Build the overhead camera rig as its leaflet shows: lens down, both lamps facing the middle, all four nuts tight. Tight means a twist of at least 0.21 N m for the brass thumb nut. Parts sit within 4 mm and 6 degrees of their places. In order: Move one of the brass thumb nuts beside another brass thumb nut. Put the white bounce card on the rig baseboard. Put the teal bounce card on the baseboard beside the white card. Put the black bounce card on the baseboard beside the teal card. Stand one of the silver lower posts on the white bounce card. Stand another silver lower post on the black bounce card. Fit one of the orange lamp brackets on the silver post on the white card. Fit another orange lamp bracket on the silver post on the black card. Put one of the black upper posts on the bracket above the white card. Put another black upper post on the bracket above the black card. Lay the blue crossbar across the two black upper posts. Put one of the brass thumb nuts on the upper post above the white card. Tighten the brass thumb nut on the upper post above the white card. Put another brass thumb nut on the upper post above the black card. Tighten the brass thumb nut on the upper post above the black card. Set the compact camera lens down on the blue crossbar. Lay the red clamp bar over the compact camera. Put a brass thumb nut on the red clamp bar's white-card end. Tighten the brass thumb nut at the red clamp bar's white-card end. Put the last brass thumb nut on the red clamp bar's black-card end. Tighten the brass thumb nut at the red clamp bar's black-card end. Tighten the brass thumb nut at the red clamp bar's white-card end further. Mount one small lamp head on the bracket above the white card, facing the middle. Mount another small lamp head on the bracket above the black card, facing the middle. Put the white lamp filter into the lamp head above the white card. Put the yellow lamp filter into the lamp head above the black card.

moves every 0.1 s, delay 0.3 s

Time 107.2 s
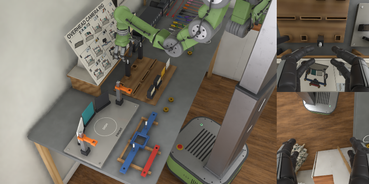C548 R664737579500600500416500554126t518426647i518574647m482574647r482426647e613683522 L479745539500600499458499409041t519528647i518472646m482472647r482528647e540689495

hold
L501501500
L502507500
L503515500
L503521500
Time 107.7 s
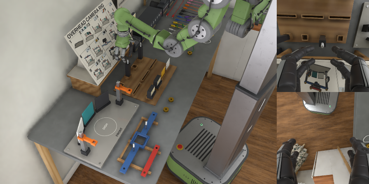C548 R664737579500600500416500554126t518426647i518574647m482574647r482426647e613683522 L479746540500600500458500409041t519528647i518472646m482472647r482528647e541689494

L502523500t500497500i500503500m500503500r500497500
L501520500t500491500i500508500m500509500r500492500
L501516499t500488500i500512500m500513500r500488500
L500508499t500488500i500512500m500513500r500488500
L501503499t500495500i500511500m500506500r500489500
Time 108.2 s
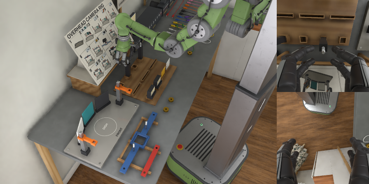C548 R664737579500600500416500554126t518426647i518574647m482574647r482426647e613683522 L479755540500600500458500409040t519528647i518472646m482473647r482528647e541690494

Lt500500499i500500499m500506500r500495500
Lt500494498i500507498m500506498r500495498
Lt500483493i500520491m500519491r500484491
Lt500475489i500532484m500529483r500473484
Lt500474487i500536480m500527483r500473484
